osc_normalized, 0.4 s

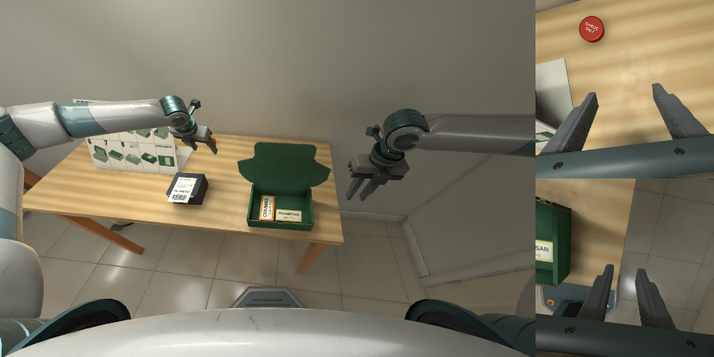R 446 -290 972, 0 0 -100, -8 -100 0, 32. L 705 271 937, 39 -1 -92, -18 -98 -7, 80. Base. Head 0 52. Camera 131 0 1469, 61 0 -79, 0 -100 0

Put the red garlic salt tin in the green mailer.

[0.000, 0.000, 0.000, 0.000, 0.000, 0.000, 0.50, 0.377, 0.094, -0.150, -0.049, -0.068, 0.108, -0.24, 0.000, 0.000, 0.000, 0.000, 0.000]
